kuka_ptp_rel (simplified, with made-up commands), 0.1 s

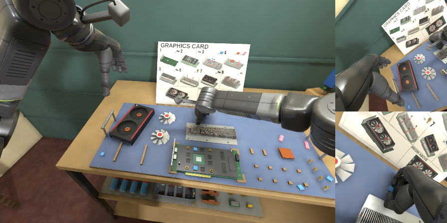R joints 101 12 -116 69 64 -53 76, 662 -44 6, 0 0 -100, 100 -4 0, 11, tips 18 28 106, 18 65 107, 7 43 75, -10 40 66, -21 39 60. L joints 92 41 -41 111 65 -115 51, 488 210 302, 0 0 -100, -100 0 0, 96, tips 15 12 123, 21 -106 124, 4 -106 125, -13 -107 122, -28 -104 102. Torso joints 206. Base. Camera 147 14 516, 73 12 -68, 14 -99 -2

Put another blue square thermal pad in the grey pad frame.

R: GRIP(8.7)
R: SET_thumb({thumb_x 0.0, thumb_y 3.1, thumb_z 0.0})
R: SET_index({index_x 0.1, index_y -1.7, index_z 0.7})
